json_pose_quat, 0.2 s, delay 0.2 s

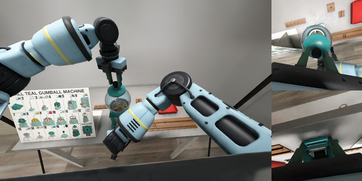R 370 63 19, 57 0 -82, 1 100 0, 64. L 463 62 315, 0 0 -100, -44 -90 0, 38. Base. Camera 114 -7 576, 74 -6 -67, -8 -100 0
{"right": {"position": [0.370, 0.063, 0.019], "rotation": [0.301, 0.003, 0.954, -0.001], "gripper": 0.064}, "left": {"position": [0.463, 0.062, 0.315], "rotation": [0.000, -0.974, 0.228, 0.001], "gripper": 0.038}, "base": [0.000, 0.000, 0.000]}

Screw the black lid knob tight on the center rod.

{"right": {"position": [0.369, 0.064, 0.018], "rotation": [0.300, 0.003, 0.954, 0.000], "gripper": 0.052}, "left": {"position": [0.463, 0.063, 0.315], "rotation": [0.000, -0.983, -0.182, 0.001]}}
